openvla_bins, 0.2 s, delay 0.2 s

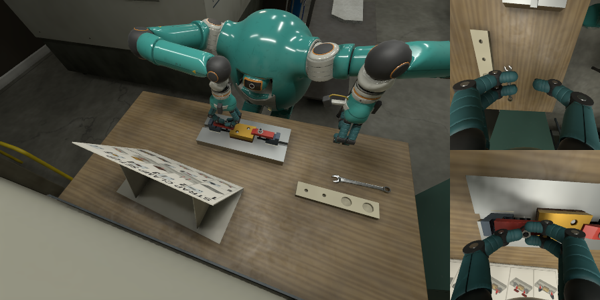R 4 -100 759, 9 53 84, 97 15 -20, 2, tips 0 -12 129, 12 8 131, -12 7 130. L 337 -48 587, 9 54 84, 32 -81 49, 22, tips 0 20 130, 12 -18 130, -12 -19 130. Base. Camera 660, -9 -53 -84

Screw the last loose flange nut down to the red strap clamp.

128 128 128 137 175 201 0 128 128 128 128 128 128 128 128 128 128 128 128 128 128 128 45 128 128 128 128 128 128 128 128 128 128 128 128
